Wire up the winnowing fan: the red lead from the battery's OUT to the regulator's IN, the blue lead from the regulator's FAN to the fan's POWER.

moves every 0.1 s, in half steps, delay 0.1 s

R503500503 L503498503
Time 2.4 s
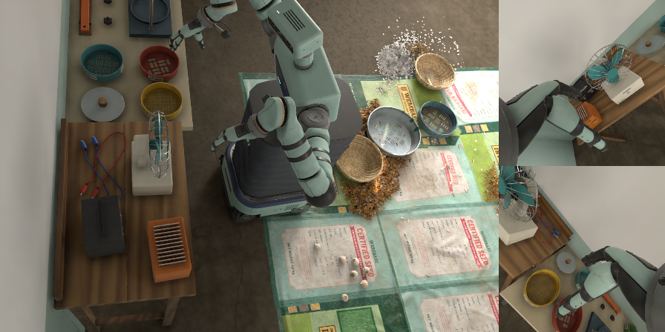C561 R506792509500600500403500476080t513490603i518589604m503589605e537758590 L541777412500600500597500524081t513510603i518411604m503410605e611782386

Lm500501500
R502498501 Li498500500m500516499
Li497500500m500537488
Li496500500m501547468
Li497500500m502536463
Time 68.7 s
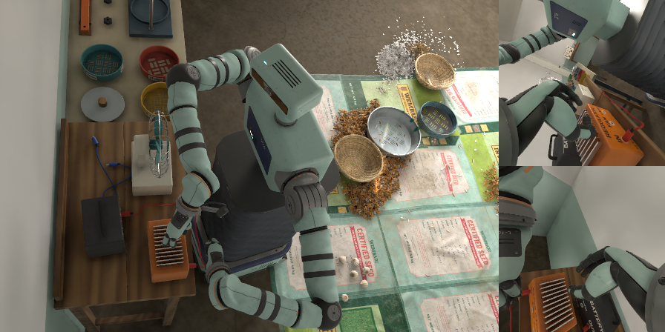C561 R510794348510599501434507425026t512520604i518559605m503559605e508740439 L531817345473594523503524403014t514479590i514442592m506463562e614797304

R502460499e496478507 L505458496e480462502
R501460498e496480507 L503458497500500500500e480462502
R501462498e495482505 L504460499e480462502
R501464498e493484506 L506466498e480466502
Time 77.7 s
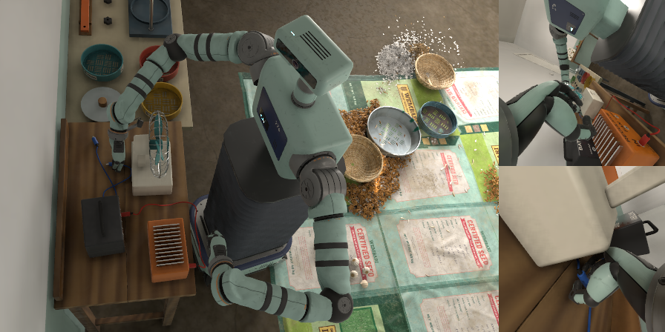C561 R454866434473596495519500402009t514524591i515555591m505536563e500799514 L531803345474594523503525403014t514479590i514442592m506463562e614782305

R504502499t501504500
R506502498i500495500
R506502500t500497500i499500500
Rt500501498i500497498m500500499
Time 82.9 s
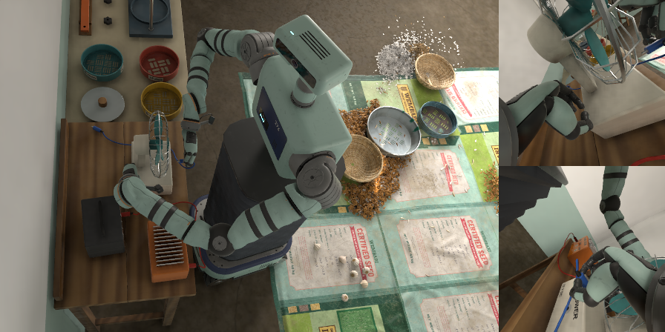C561 R513842429481591463512465407004t515527591i516549591m505537553e528811538 L474841410513598513538508408001t515471590i515450592m505463562e543799349

R502514501501500502500 L505502509
R497530503499500504500 L503508520
R495542504500500506500e509502504 L505512524
R494548502500500506500 L506516521
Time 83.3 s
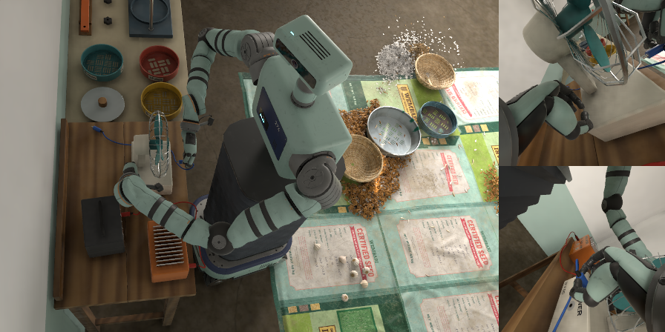C561 R513846429479591463512465407004t515527591i516549591m505537553e530812538 L474843412513598513538508408001t515471590i515450592m505463562e542799351

R496542499 L506516515
R498530501 L507514509
R500518500 L505512503
R501510498501500502500 L506510498
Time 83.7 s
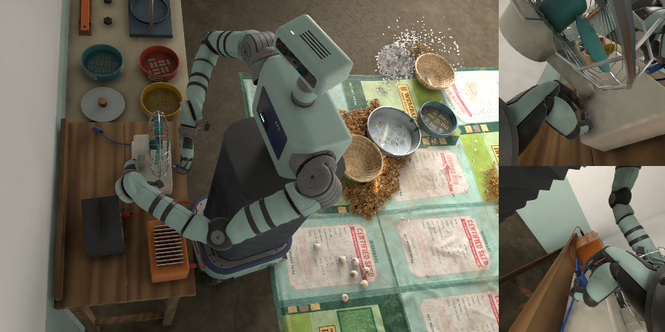C561 R510856430477590463513465407004t515527591i516549591m505537553e532814538 L474846416513598514538508408001t515471590i515450592m505463562e542801354

R501504498t500505498 L506510500
L504512501t500501502
hold
Lt500500502i500502500
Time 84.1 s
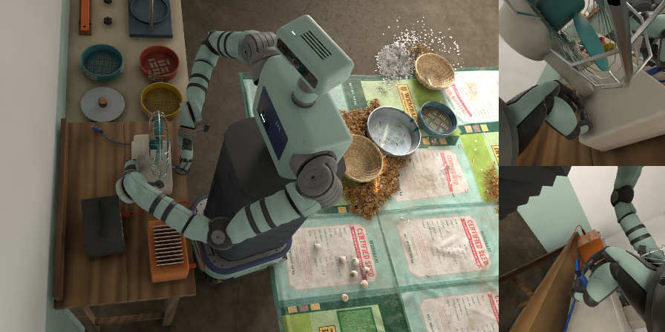C561 R510857430476590463514465407003t515527590i516549591m505537553e532814538 L474847416512598513538508408000t515470588i515451591m505463562e542801355

L504510501500502500500t500496500i501505498m500500498
Lt501493498i502508496m500500497
L506510500500500500500
Lt500497501i500502500m500500497
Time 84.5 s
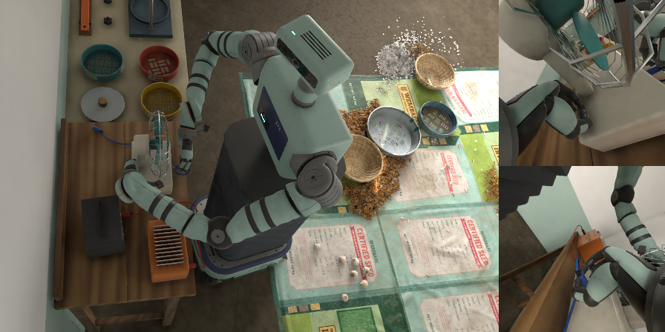C561 R510857430476590463513465407003t515527590i516549591m505537553e532814538 L474847416513598513537508408000t516466586i517456589m505463560e542801355

Lt499500502i499499501
Lt500501503i499498502m500500497
Lt500502503i499497502
Lt500503503m500500498
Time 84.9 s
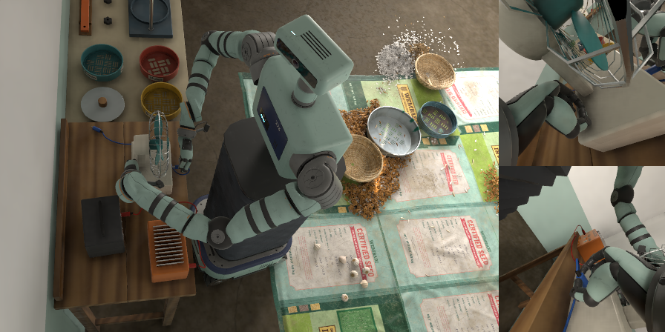C561 R510857430476590463513465407003t515527590i516549591m505537553e532814538 L474847416512598513537508408000t515465587i516456589m505463557e542801355

Li499497502
Lt500504503m500500501
R503500497499502498500 L504510499i499497502m500500502
L504514499m500500503
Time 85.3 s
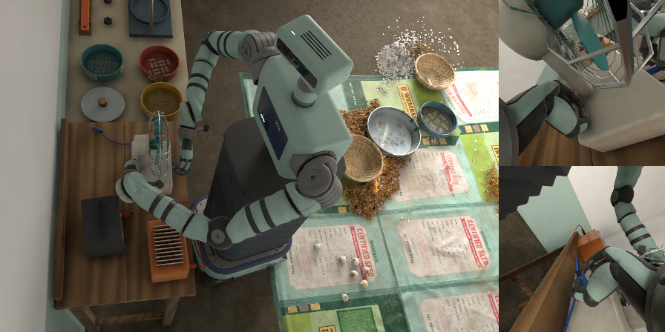C561 R510857430477590463513465407003t515527590i516549591m505537553e533814537 L474847416512598513537508408000t515466587i516455589m505463557e542801355

R501498498 L506516498m500500503
L506518498i499496502
R499498496 L506520498t499504504m500500502
R496498495
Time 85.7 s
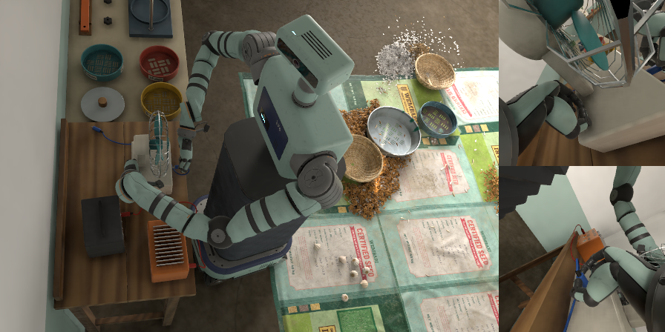C561 R510856430477590463512465407003t515527590i516549591m505537553e532814537 L474847416512598513537508408000t515466586i516454589m505463560e542801355

R495500497
R495500497 Lm500500501
Li499497503
R499500498
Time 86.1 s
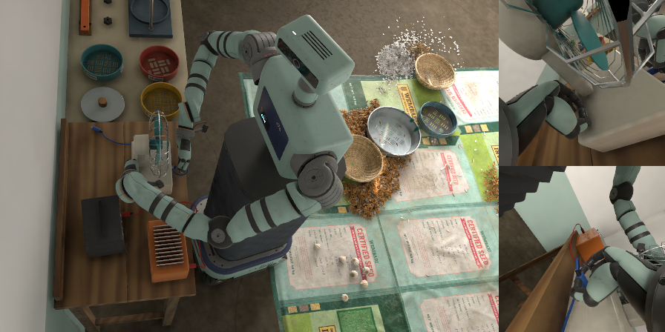C561 R509857430477590463512465407003t515527590i516549591m505537553e531814537 L474847416512598513538508408000t515466586i516454589m505464560e542801355

Rt500505498i500495498 Lm500500499
Rt500506498
Rt500507497i501493497
Rt500508496
